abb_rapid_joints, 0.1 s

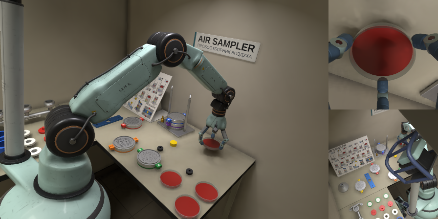R joints 26 39 79 5 53 -105, 511 -258 60, 1 -1 -100, 23 97 -1, 84, tips 0 -51 146, 43 24 146, -43 24 147. Torso joints 202. Base. Camera -297 -462 586, 77 47 -43, 56 -82 10
MoveAbsJ [25.8,38.5,78.9,5.3,52.5,-105.2], vmax, fine, tool0;
g_MoveTo 83.7;
Set_thumb [0.0,-51.3,146.4];
Set_index [42.7,23.8,146.3];
Set_middle [-43.3,23.9,146.5];
Set_torso [201.5];
Set_base [0.0,0.0,0.0];

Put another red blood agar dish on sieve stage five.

MoveAbsJ [22.1,32.8,88.2,4.9,49.3,-96.6], vmax, fine, tool0;
g_MoveTo 69.0;
Set_thumb [0.0,-39.0,144.9];
Set_index [24.7,12.8,143.3];
Set_middle [-24.4,13.9,143.0];
Set_base [-0.1,-0.1,0.0];
